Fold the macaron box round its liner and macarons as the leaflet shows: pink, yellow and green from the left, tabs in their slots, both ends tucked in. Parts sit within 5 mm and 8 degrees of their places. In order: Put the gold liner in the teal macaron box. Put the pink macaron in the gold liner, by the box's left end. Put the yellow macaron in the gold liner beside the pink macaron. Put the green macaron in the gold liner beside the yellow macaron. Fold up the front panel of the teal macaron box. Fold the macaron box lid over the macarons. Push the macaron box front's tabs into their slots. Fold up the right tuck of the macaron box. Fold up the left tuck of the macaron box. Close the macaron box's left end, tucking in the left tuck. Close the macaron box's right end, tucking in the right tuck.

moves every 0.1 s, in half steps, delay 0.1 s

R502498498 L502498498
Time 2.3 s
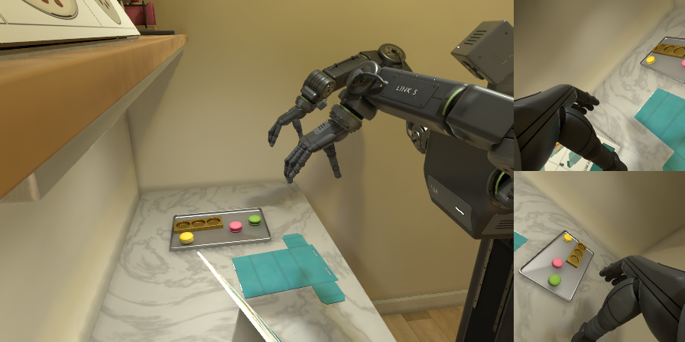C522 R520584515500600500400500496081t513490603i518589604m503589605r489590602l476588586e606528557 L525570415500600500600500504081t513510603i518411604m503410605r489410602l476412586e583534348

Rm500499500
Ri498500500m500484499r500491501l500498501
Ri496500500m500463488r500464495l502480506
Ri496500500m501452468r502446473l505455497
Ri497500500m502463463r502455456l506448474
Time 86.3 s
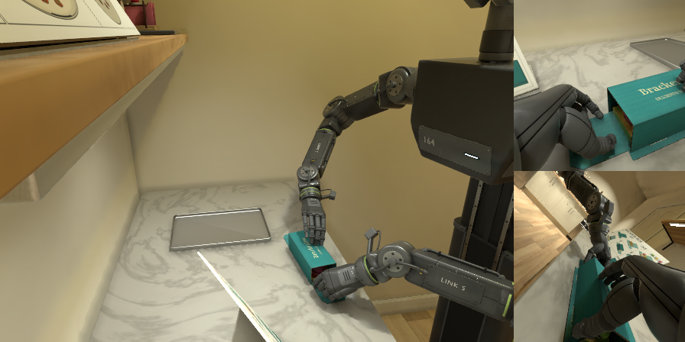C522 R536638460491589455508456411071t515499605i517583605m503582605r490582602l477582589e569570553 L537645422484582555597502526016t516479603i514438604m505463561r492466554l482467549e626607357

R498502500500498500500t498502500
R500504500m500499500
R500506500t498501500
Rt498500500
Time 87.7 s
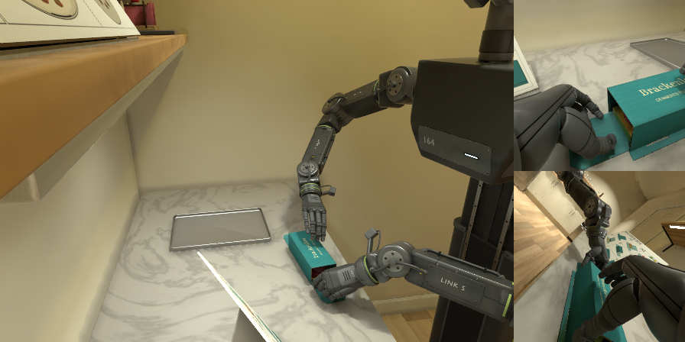C522 R536633460491589455509456411079t513494604i518585605m503585605r489586603l477583588e568567554 L537645422484582555597502526016t516479603i514438604m505463561r492466554l482467549e626607357

R491476511504520494500t499495498
R491486513507526492500t500498499
R491490515507530490500
R489494517509534491500t500501501
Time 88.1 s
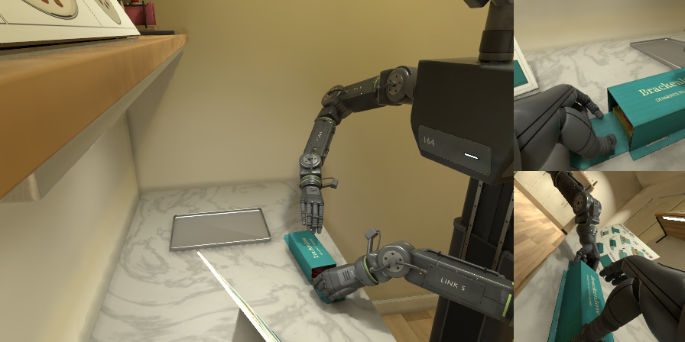C522 R535629462489591459497459409081t513489603i518589604m503589605r489591603l477585587e568561556 L537645422484582555597502526016t516479603i514438604m505463561r492466554l482467549e626607357

R487496519509538489500t501501501
R487496517509538489500t500501500
R487496519507538488500
R485496521509540489500
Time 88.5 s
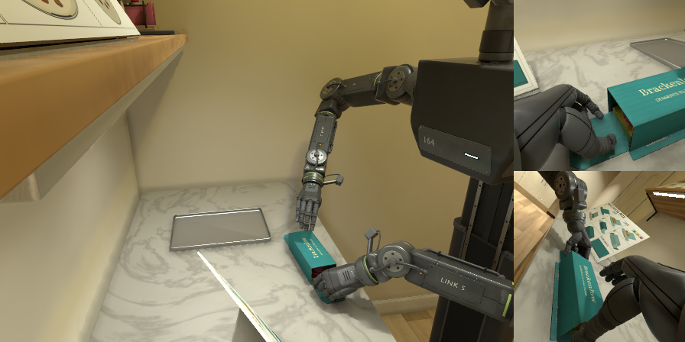C522 R533628465487593466476464410081t513489603i518589604m503589605r489591603l477586587e566555557 L537645422484582555597502526016t516479603i514438604m505463561r492466554l482467549e626607357

R484498525511542489500
R484500527513542489500
R486502527511542487500l500502499
R484500525511542487500
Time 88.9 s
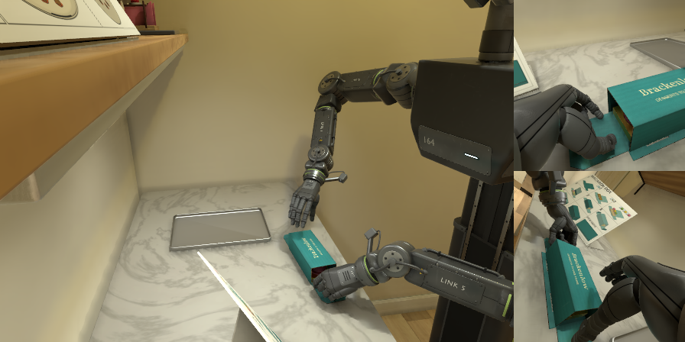C522 R530628470486596475451471418081t513490603i518589604m503589605r489591603l477586587e565549558 L537645422484582555597502526016t516479603i514438604m505463561r492466554l482467549e626607357

R484500525511542487500
R484498525511540487500
R486498525511540489500
R486498525511542489500
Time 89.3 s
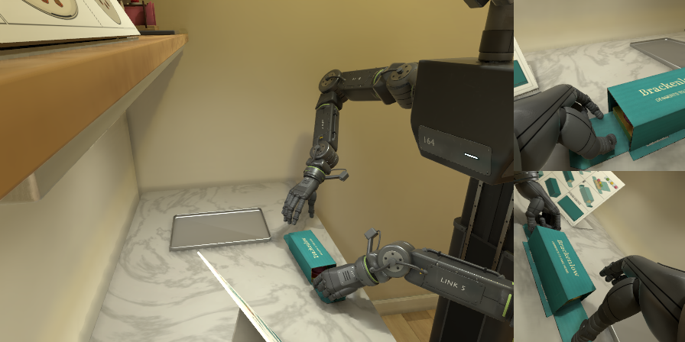C522 R528628474488598482434479428081t513490603i518589604m503589605r489591603l477588586e565548558 L537645422484582555597502526016t516479603i514438604m505463561r492466554l482467549e626607357

R488500523511542489500
R486500523511542487500
R487500521511542487500
R487502519511542487500e479502489
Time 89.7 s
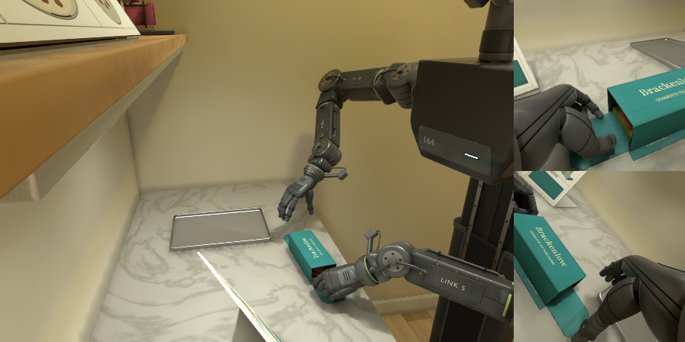C522 R526628478492599490417488445081t513490603i518589604m503589605r489591603l477588586e565548558 L537645422484582555597502526016t516479603i514438604m505463561r492466554l482467549e626607357

R489504517511542489500e477506486
R487504517511542489500
R487510519511538489500
R484526527509528493500
